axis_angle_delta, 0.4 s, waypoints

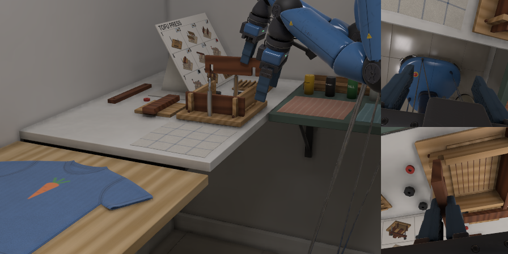R 491 -222 170, 30 0 -96, 0 100 0, 11. L 317 78 155, 26 -14 -96, 3 -99 16, 94. Base. Camera -119 1388 506, 43 -85 -32, -89 -45 -1

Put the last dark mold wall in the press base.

right position: -0.2 0.3 -2.7; rotation: 0.22 -0.40 0.89 0.5; gripper: 0.0
left position: 0.0 0.0 0.0
base: 0.0 0.0 0.0
